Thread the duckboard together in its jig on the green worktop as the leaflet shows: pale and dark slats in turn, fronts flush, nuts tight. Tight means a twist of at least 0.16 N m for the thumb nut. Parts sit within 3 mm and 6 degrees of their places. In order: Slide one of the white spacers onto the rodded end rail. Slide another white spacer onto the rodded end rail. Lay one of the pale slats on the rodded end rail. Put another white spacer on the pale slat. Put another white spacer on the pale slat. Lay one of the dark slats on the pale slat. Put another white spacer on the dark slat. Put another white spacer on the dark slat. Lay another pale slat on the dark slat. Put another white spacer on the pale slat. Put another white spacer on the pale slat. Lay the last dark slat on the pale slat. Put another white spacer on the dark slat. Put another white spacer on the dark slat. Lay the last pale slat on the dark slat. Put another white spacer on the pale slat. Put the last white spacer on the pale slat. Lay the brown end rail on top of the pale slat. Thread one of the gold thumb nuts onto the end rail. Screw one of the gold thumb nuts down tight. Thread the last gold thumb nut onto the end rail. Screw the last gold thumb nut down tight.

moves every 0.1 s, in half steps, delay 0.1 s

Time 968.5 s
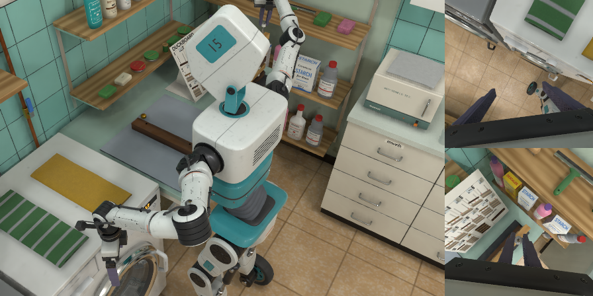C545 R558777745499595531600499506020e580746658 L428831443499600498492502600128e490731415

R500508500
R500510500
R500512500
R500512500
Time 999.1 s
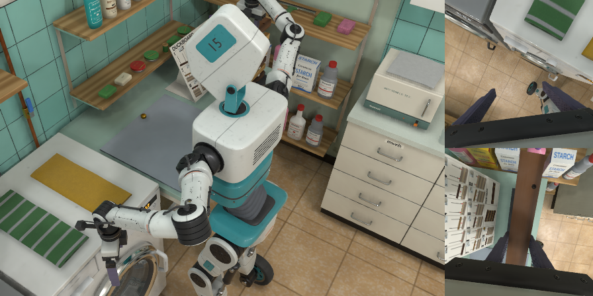C545 R540784718501600500586499448050e579742657 L428831443499600498492502600128e489731415

R502508499
R502516499
R499522498
R499520498
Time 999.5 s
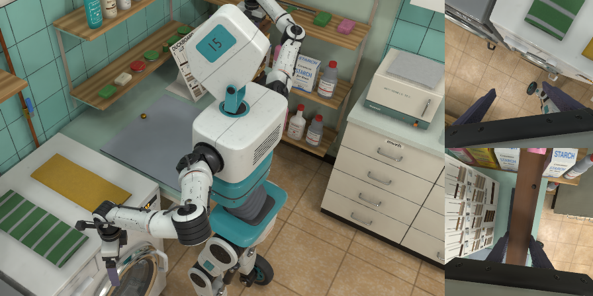C545 R540787718501600500586499448050e580743657 L428831443499600498492502600128e489731415

R500512500
R500504500
hold
hold
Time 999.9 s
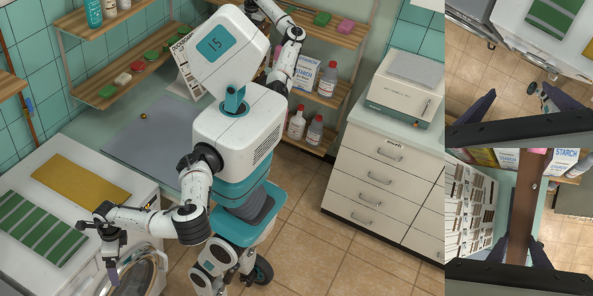C545 R540790718501600500586499448050e581745657 L428831443499600498492502600128e489731415

R502498499
R502504499500500500515
hold
hold
hold
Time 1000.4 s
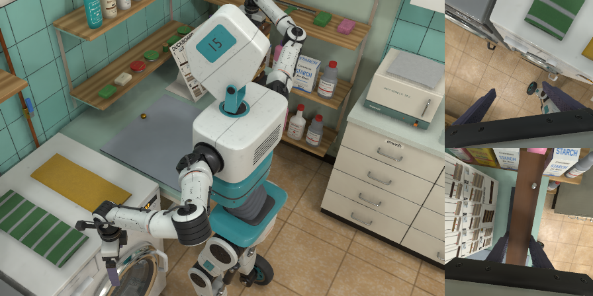C545 R540790718501600500586499448050e581745657 L428831443499600498492502600128e489731415

hold
hold
R500498500
R500488500
R500472500
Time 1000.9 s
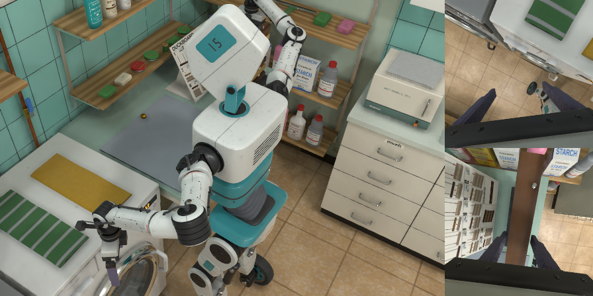C545 R540790718501600500586499448065e581745657 L428831443499600498492502600128e489731415

R500456500
R499446498
R500454500
R500470500
